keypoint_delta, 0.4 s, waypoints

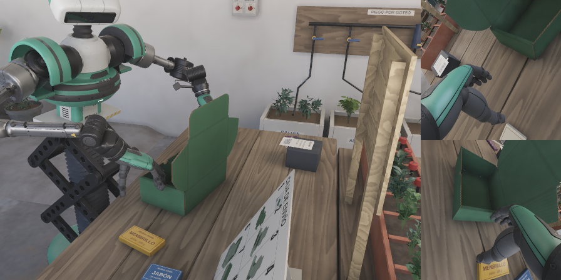R -191 523 855, 0 100 0, 88 0 48, 84, tips 15 -3 125, 21 96 126, 4 96 126, -12 96 122, -28 97 106. L -16 531 1279, -9 99 10, -65 -14 75, 83, tips 15 2 124, 21 -95 125, 4 -96 125, -13 -96 121, -28 -97 106. Base. Camera 1406, 0 41 91, 100 0 0

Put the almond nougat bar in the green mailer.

R515530414523500464473501536t500500500i500500500m500500500r500500500l500499500 L481538593462497445510500531t500500500i500500500m500500500r500500500l500500500 B500500500
